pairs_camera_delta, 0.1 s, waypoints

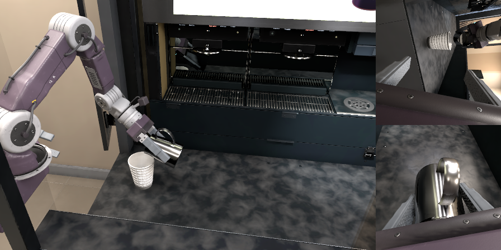R -66 91 1113, 71 69 10, -12 26 -96, 82. L -473 73 1192, 95 32 -2, 16 -54 -83, 110. Camera 857, -1 -83 -56

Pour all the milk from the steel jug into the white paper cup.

R: position x=-6 y=-2 z=-1 rotation rx=-1.9 ry=+3.2 rz=-4.9 grip=-10 | L: position x=+0 y=+0 z=-1 rotation rx=+0.3 ry=+0.0 rz=-0.4 grip=+1
